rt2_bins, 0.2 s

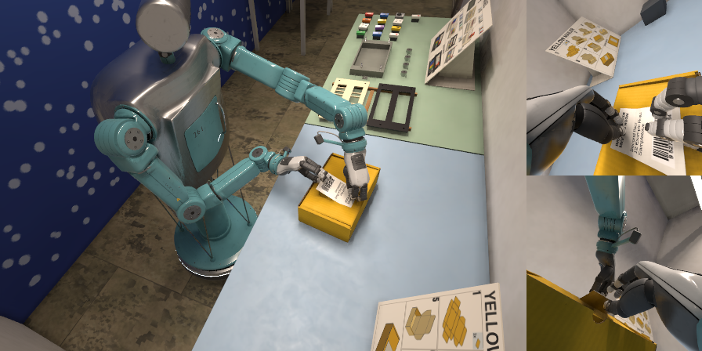R 550 -26 883, 89 -15 -42, 38 -23 89, 18, tips 15 38 124, 23 73 129, 5 71 126. L 644 -40 872, -1 1 -100, -59 81 1, 4, tips 15 -37 124, 21 -55 125, 4 -57 125. Base. Camera 688 -598 1590, -33 57 -75, 91 39 -11

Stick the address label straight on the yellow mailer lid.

0 128 128 128 128 128 128 206 128 128 128 128 128 128 128 128 128 128 128 128 128 128 128 230 128 128 128 128 127 129 127 127 128 128 128 128
